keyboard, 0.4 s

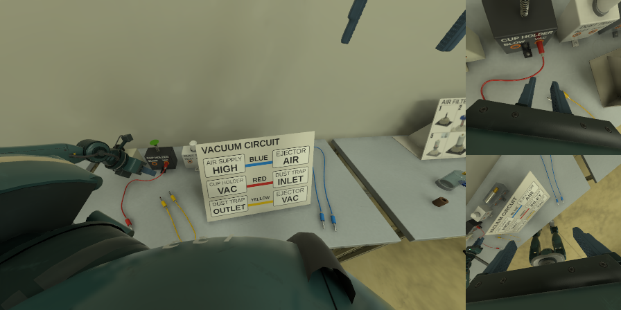R 234 41 278, 0 100 0, 92 0 -40, 110. L -337 497 387, 30 89 33, 90 -16 -40, 30. Base. Head 24 46. Camera 603, 0 72 70, 100 0 0

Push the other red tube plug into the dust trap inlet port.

L> a19 f5 s52 i2 e35 j2
